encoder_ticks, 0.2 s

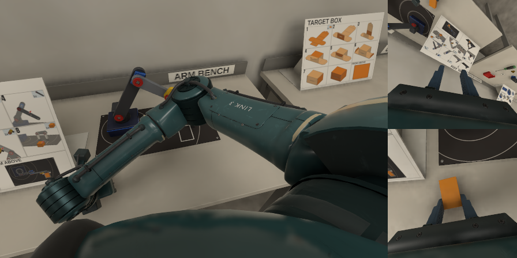R joints 74 -1 -106 94 44 -87 -67, 423 71 24, 50 -8 -86, -16 -99 0, 39. L joints 108 62 -54 114 94 -111 -124, 410 289 465, 56 -5 -82, -6 99 -10, 39. Torso joints 414. Base. Head -32 48. Camera 96 -42 520, 57 -35 -74, -53 -85 0
2891,2033,847,3115,2543,1055,1281,39,3279,2756,1434,3342,3113,790,641,39,414,0,0,2048,1685,2594

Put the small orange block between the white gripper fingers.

2907,2034,851,3127,2559,1048,1283,29,3278,2757,1434,3343,3113,791,642,39,415,0,0,2048,1686,2594
